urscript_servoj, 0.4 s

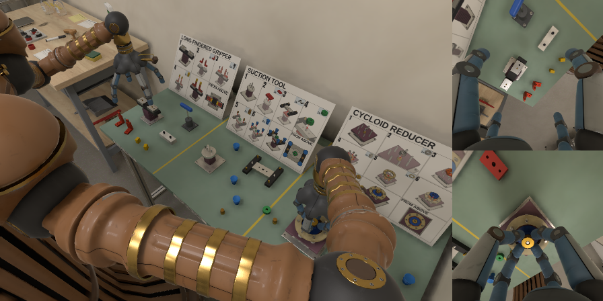R joints 63 95 -116 106 87 -63 -151, 626 -407 95, 1 -1 -100, -97 -23 -1, 27, tips 0 -22 179, 24 0 179, 0 24 179, -24 0 179. L joints -89 -61 99 133 73 -115 126, 449 446 214, 0 0 -100, 0 -100 0, 195, tips 0 110 179, 110 0 179, 0 -110 179, -110 0 179. Torso joints 425. Base. Camera 184 -621 900, 37 57 -73, 81 -59 -6
servoj([1.0976, 1.6609, -2.0250, 1.8477, 1.5134, -1.1041, -2.6311]) # right
rq_move(220) # right
set_thumb([0.000, -0.022, 0.179]) # right
set_index([0.024, 0.000, 0.179]) # right
set_middle([0.000, 0.024, 0.179]) # right
set_ring([-0.024, 0.000, 0.179]) # right
servoj([-1.5585, -1.0700, 1.7248, 2.3193, 1.2756, -2.0097, 2.2009]) # left
rq_move(0) # left
set_thumb([0.000, 0.110, 0.179]) # left
set_index([0.110, 0.000, 0.179]) # left
set_middle([0.000, -0.110, 0.179]) # left
set_ring([-0.110, 0.000, 0.179]) # left
set_torso([0.425])
set_base([0.000, 0.000, 0.0000])

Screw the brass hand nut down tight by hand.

servoj([1.0948, 1.6609, -2.0204, 1.8451, 1.5172, -1.1155, -2.2827]) # right
rq_move(243) # right
set_thumb([0.000, -0.018, 0.177]) # right
set_index([0.018, 0.000, 0.177]) # right
set_middle([0.000, 0.018, 0.177]) # right
set_ring([-0.019, 0.000, 0.177]) # right
servoj([-1.5614, -1.0726, 1.7303, 2.3197, 1.2812, -2.0122, 2.2039]) # left
set_torso([0.423])
set_base([0.000, 0.000, 0.0003])
